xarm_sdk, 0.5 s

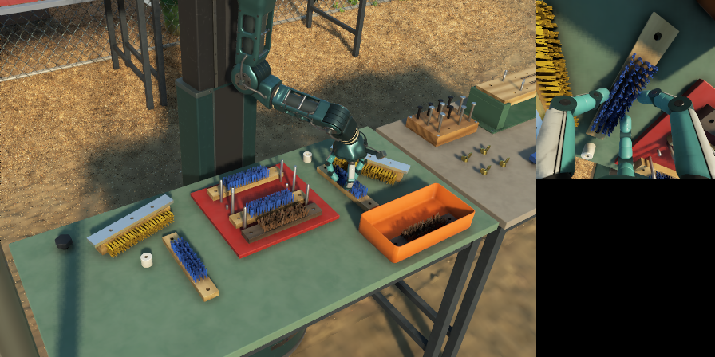R 299 144 42, 0 0 -100, -12 -99 0, 45, tips 0 -36 153, 24 14 151, -24 14 151. Base. Camera 1107 -924 1044, -58 54 -61, 66 75 4
arm.set_servo_cartesian([299.3, 143.9, 41.8, 180.0, 0.2, -7.0])
arm.set_gripper_position(257)
arm.move_thumb(0.0, -35.7, 152.5)
arm.move_index(24.4, 14.1, 151.2)
arm.move_middle(-24.4, 14.1, 151.0)
base.move(0.0, 0.0, 0.0)

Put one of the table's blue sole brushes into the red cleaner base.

arm.set_servo_cartesian([299.8, 144.3, 143.9, 180.0, 0.2, -6.9])
arm.set_gripper_position(168)
arm.move_thumb(0.0, -25.0, 149.6)
arm.move_index(17.5, 10.1, 148.2)
arm.move_middle(-18.2, 9.7, 148.4)
base.move(-0.2, 0.0, 0.0)
